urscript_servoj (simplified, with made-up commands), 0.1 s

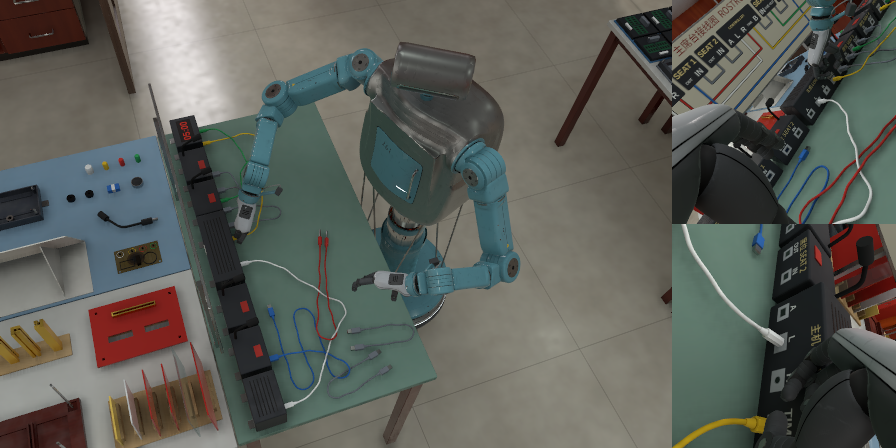R joints 58 39 -69 86 43 -51 4, 575 -207 61, 14 -24 -96, 76 65 -5, 6, tips 19 32 106, 18 62 107, 6 43 68. L joints 7 36 10 122 73 -77 -32, 422 254 183, 19 -23 -96, -61 73 -29, 96, tips 15 12 123, 21 -106 124, 4 -106 125. Torso joints 347. Base. Camera 1080 770 1795, -37 -40 -84, -77 63 4
right: servoj([1.0045, 0.6772, -1.1957, 1.5046, 0.7510, -0.8915, 0.0747])
right: rq_move(239)
right: set_thumb([0.019, 0.032, 0.106])
right: set_index([0.018, 0.062, 0.107])
right: set_middle([0.006, 0.043, 0.068])
left: servoj([0.1222, 0.6208, 0.1809, 2.1313, 1.2724, -1.3468, -0.5525])
left: rq_move(0)
left: set_thumb([0.015, 0.012, 0.123])
left: set_index([0.021, -0.106, 0.124])
left: set_middle([0.004, -0.106, 0.125])
set_torso([0.347])
set_base([0.000, 0.000, 0.0000])

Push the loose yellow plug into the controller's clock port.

right: servoj([0.9653, 0.6350, -1.1401, 1.5644, 0.5662, -1.0566, 0.3995])
right: rq_move(236)
right: set_thumb([0.018, 0.031, 0.106])
right: set_index([0.018, 0.063, 0.107])
right: set_middle([0.006, 0.044, 0.073])
set_base([0.000, 0.000, -0.0002])
